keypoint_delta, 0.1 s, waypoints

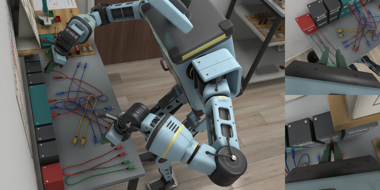R -318 1023 1080, -50 85 -17, -32 0 95, 11. L -20 929 652, -45 87 19, 39 0 92, 23. Base. Camera 1110, 9 72 69, 99 -13 0

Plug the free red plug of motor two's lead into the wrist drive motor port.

R488499495495500510502500490 L500500500499499501499499501 B500500500
